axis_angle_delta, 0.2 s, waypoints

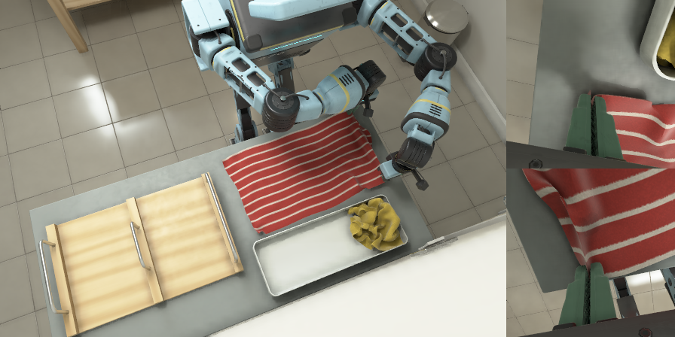R 347 164 37, 0 0 -100, -1 -100 0, 3. L 612 169 36, 0 0 -100, 0 -100 0, 3. Base. Camera 828 -433 1205, -32 16 -94, 35 93 4

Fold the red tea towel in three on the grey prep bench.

right position: 0.1 0.0 0.0; gripper: 0.3
left position: 0.7 -0.1 -0.1; rotation: 0.15 -0.67 -0.72 0.1; gripper: 0.2
base: 0.0 0.0 0.0
